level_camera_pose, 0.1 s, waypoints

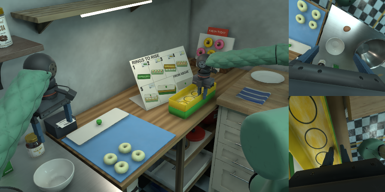R 300 686 1224, 0 100 0, 74 0 -67, 22. L -306 463 649, 0 100 0, -48 0 -88, 110. Base. Camera 759, -2 48 88, 100 4 0
R575671556500600500574500433022 L424616412500600500452500412110 B500500500

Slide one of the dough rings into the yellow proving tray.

R575670556500600500575500434022
